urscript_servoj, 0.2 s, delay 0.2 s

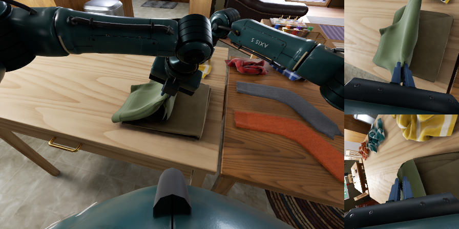R joints 83 23 -79 69 -95 51 62, 663 -26 951, 45 52 -72, -15 -75 -64, 8. L joints 100 10 -95 98 75 -99 72, 470 15 952, 39 25 -89, -19 -92 -34, 6. Torso joints 333. Base. Head 0 48. Camera 108 -1 1260, 67 0 -74, 0 -100 0
servoj([1.4535, 0.3982, -1.3862, 1.1966, -1.6569, 0.8972, 1.0875]) # right
rq_move(237) # right
servoj([1.7390, 0.1724, -1.6625, 1.7136, 1.3044, -1.7229, 1.2522]) # left
rq_move(240) # left
set_torso([0.333])
set_base([0.000, 0.000, 0.0000])
set_head([0.0007, 0.8372])

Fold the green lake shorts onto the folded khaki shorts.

servoj([1.4602, 0.3379, -1.3902, 1.1425, -1.6668, 0.8913, 1.0948]) # right
rq_move(242) # right
servoj([1.7411, 0.2287, -1.6639, 1.7452, 1.2980, -1.7189, 1.2306]) # left
rq_move(253) # left
set_base([-0.006, -0.019, 0.0000])
set_head([0.0019, 0.8365])
